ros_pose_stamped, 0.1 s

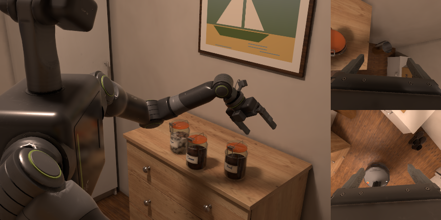R 641 -234 168, 0 0 -100, 0 -100 0, 110. L 617 459 284, 66 4 -75, 60 -63 49, 110. Camera 360 -722 836, -6 92 -38, 100 6 0
right_pose: {position: {x: 0.6414, y: -0.2341, z: 0.1676}, orientation: {x: 1.000, y: 0.000, z: -0.001, w: 0.001}}
right_gripper: {position: 0.1100}
left_pose: {position: {x: 0.6175, y: 0.4592, z: 0.2840}, orientation: {x: 0.841, y: 0.410, z: 0.327, w: 0.135}}
left_gripper: {position: 0.1100}

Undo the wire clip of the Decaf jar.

right_pose: {position: {x: 0.6409, y: -0.2335, z: 0.1680}, orientation: {x: 1.000, y: 0.000, z: 0.000, w: 0.001}}
left_pose: {position: {x: 0.5916, y: 0.4943, z: 0.2586}, orientation: {x: 0.862, y: 0.420, z: 0.279, w: 0.050}}
